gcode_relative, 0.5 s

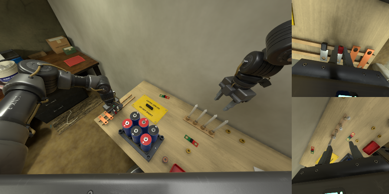R 406 -371 298, 0 0 -100, -98 -18 0, 54. L 528 232 27, -1 0 -100, -77 63 0, 16. Base. Camera 128 -1 676, 65 -1 -76, -1 -100 0

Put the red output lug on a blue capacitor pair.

T2 G91 G1 X-8.9 Y-7.4 Z27.1 A0.0 B0.0 C-13.4 S0.0
